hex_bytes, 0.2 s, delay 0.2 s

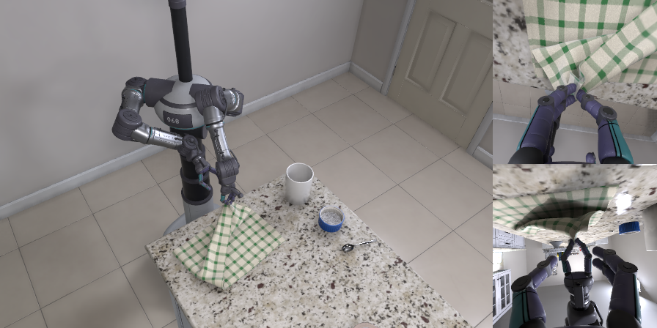R -102 1149 989, 58 47 -67, 76 0 65, 39, tips 0 -26 96, 8 25 97, -8 25 97. L -51 1173 931, 0 100 0, -75 0 -66, 0, tips 0 6 98, 8 -3 98, -8 -4 98. Camera 2186, 1 73 69, 100 -1 0

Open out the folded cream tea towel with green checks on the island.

813802946800800800AA080080380B8007F98028007F9802800800800800800800FEB800800800800800800800800800
